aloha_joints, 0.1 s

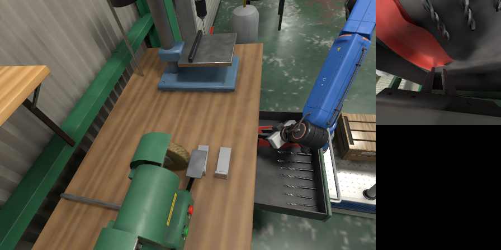R joints -67 -4 130 -43 76 126, 580 194 42, 52 -47 -71, 64 77 -3, 23. Camera 613 802 895, 30 -57 -77, -95 -23 -20
[-1.171, -0.067, 2.272, -0.756, 1.333, 2.195, 0.18]

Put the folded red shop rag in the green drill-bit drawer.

[-1.163, -0.047, 2.256, -0.742, 1.359, 2.225, 0.20]
